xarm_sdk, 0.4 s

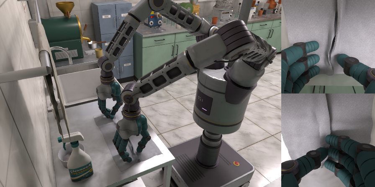R 759 -203 896, -1 -1 -100, 100 1 -1, 0, tips 0 -15 231, 37 5 233, 0 11 236, -37 1 233. L 758 162 892, 0 0 -100, -100 -1 0, 43, tips 0 37 232, 37 -35 234, 0 -35 234, -37 -35 234. Camera 1034 856 1695, -36 -78 -52, -91 42 0
right.set_servo_cartesian([759.4, -203.4, 895.9, -179.7, 0.3, 90.7])
right.set_gripper_position(0)
right.move_thumb(0.0, -15.0, 230.9)
right.move_index(36.8, 5.3, 233.0)
right.move_middle(0.0, 11.0, 235.6)
right.move_ring(-36.8, 1.2, 232.8)
left.set_servo_cartesian([757.8, 161.6, 891.8, -179.8, 0.1, -89.4])
left.set_gripper_position(183)
left.move_thumb(0.0, 37.2, 231.7)
left.move_index(36.8, -34.8, 234.2)
left.move_middle(0.0, -34.6, 234.4)
left.move_ring(-36.8, -34.9, 234.3)

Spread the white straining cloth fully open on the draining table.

right.set_servo_cartesian([759.3, -203.4, 895.9, -179.6, 0.3, 90.7])
right.move_thumb(0.0, -8.6, 228.3)
right.move_index(36.9, 5.9, 233.1)
right.move_middle(0.0, 3.1, 232.7)
right.move_ring(-36.9, 0.9, 232.7)
left.set_servo_cartesian([754.9, 161.9, 905.8, -179.8, 0.1, -89.4])
left.move_thumb(0.0, 36.7, 232.0)
left.move_index(36.9, -35.0, 234.1)
left.move_middle(0.0, -34.7, 234.3)
left.move_ring(-36.9, -35.1, 234.2)
